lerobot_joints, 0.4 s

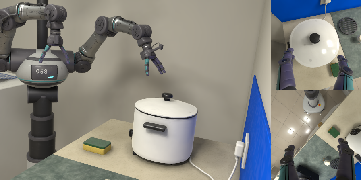R joints 147 -8 47 60 -18 -91 -46, 325 18 337, 0 0 -100, 0 100 0, 83, tips 0 -50 96, 8 49 97, -8 49 97. L joints 150 17 -16 65 -11 -52 97, 436 385 319, 44 23 -87, 45 -89 -1, 83, tips 0 50 96, 8 -49 97, -8 -49 97. Torso joints 311. Camera 1359 -106 481, -89 40 -22, 39 92 8
{"right_j1.pos": 147.3, "right_j2.pos": -8.5, "right_j3.pos": 46.8, "right_j4.pos": 60.0, "right_j5.pos": -18.1, "right_j6.pos": -90.9, "right_j7.pos": -45.8, "right_grip.pos": 100, "right_thumb_x.pos": 0.0, "right_thumb_y.pos": -49.8, "right_thumb_z.pos": 96.1, "right_index_x.pos": 7.6, "right_index_y.pos": 49.0, "right_index_z.pos": 96.9, "right_middle_x.pos": -7.6, "right_middle_y.pos": 49.0, "right_middle_z.pos": 96.9, "left_j1.pos": 150.2, "left_j2.pos": 17.4, "left_j3.pos": -15.6, "left_j4.pos": 65.4, "left_j5.pos": -10.8, "left_j6.pos": -51.7, "left_j7.pos": 96.8, "left_grip.pos": 100, "left_thumb_x.pos": 0.0, "left_thumb_y.pos": 50.1, "left_thumb_z.pos": 95.7, "left_index_x.pos": 7.6, "left_index_y.pos": -49.5, "left_index_z.pos": 96.9, "left_middle_x.pos": -7.6, "left_middle_y.pos": -49.1, "left_middle_z.pos": 97.0, "t1.pos": 311.4}

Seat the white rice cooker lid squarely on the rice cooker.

{"right_j1.pos": 147.3, "right_j2.pos": -8.5, "right_j3.pos": 46.8, "right_j4.pos": 60.0, "right_j5.pos": -18.1, "right_j6.pos": -90.9, "right_j7.pos": -45.8, "right_grip.pos": 100, "right_thumb_x.pos": 0.0, "right_thumb_y.pos": -49.8, "right_thumb_z.pos": 96.1, "right_index_x.pos": 7.6, "right_index_y.pos": 49.0, "right_index_z.pos": 96.9, "right_middle_x.pos": -7.6, "right_middle_y.pos": 49.0, "right_middle_z.pos": 96.9, "left_j1.pos": 159.5, "left_j2.pos": 13.4, "left_j3.pos": -17.3, "left_j4.pos": 75.8, "left_j5.pos": -10.8, "left_j6.pos": -51.5, "left_j7.pos": 98.3, "left_grip.pos": 100, "left_thumb_x.pos": 0.0, "left_thumb_y.pos": 50.0, "left_thumb_z.pos": 95.7, "left_index_x.pos": 7.6, "left_index_y.pos": -49.4, "left_index_z.pos": 97.0, "left_middle_x.pos": -7.6, "left_middle_y.pos": -49.0, "left_middle_z.pos": 97.1, "t1.pos": 311.4}
